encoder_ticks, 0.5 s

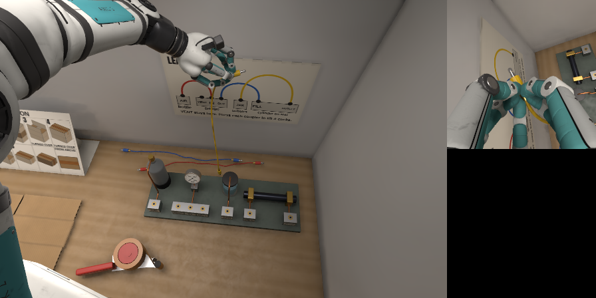R joints -14 29 90 -56 56 -79, 730 -16 600, 42 -61 -67, -37 56 -74, 10, tips 0 -12 144, 9 -4 143, 10 9 144, -10 9 145, -9 -4 143. Torso joints 954. Base. Camera 235 -199 1069, 49 19 -85, 37 -93 0
1894,2380,3069,1405,2690,1148,10,0,-12,144,9,-4,143,10,9,144,-10,9,145,-9,-4,143,954,0,0,2048

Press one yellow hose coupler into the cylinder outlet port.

1894,2380,3068,1406,2690,1147,0,0,-10,142,5,-2,140,3,4,140,-3,3,140,-6,-2,140,954,0,0,2048
